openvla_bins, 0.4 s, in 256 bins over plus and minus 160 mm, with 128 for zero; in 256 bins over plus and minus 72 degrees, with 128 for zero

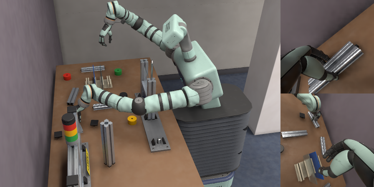R -189 -293 1842, 14 69 71, -76 53 -37, 22, tips 10 22 104, 18 57 105, 3 56 105. L -351 153 1722, 0 82 58, 89 -26 38, 34, tips 14 -19 107, 20 -65 108, 2 -66 108. Base. Camera 1142, 0 -81 -58

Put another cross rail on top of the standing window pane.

128 128 128 128 128 128 68 128 128 128 128 128 128 128 128 128 128 115 118 128 128 128 61 128 128 128 128 128 128 128 128 128 128 128 128
